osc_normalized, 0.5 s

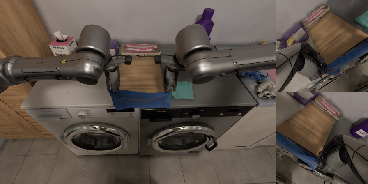R 503 -125 144, -28 0 -96, 96 0 -28, 0, tips 19 49 131, 25 58 135, 6 59 135, -11 55 132. L 503 95 144, -28 -1 -96, -96 0 28, 0, tips 18 -48 132, 24 -62 135, 7 -61 135, -11 -57 131. Base. Head 0 49. Camera 134 0 552, 66 0 -75, 0 -100 0

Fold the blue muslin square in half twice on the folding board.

[-0.050, 0.010, -0.260, -0.013, 0.074, -0.001, 1.00, 0.000, 0.000, 0.000, 0.000, 0.000, 0.000, 0.000, 0.000, 0.000, 0.000, 0.000, 0.000, -0.063, -0.008, -0.251, 0.002, 0.078, -0.006, 1.00, 0.000, 0.000, 0.000, 0.000, 0.000, 0.000, 0.000, 0.000, 0.000, 0.000, 0.000, 0.000, 0.000, 0.000, 0.000, 0.000, 0.000]
